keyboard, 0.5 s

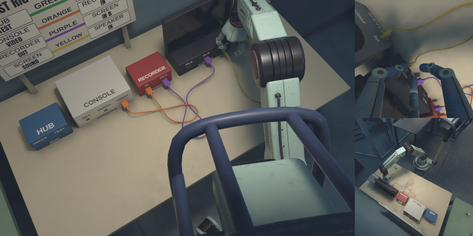R 172 1018 765, -4 100 6, -48 3 -88, 30, tips 0 -23 147, 20 11 146, -20 11 147. Base. Camera 1113, -2 90 43, 100 2 0

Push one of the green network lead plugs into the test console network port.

> d18 r33 s17 k2 e12 l1 x6 thumb 0 2 0 index -2 -1 0 middle 2 -1 0
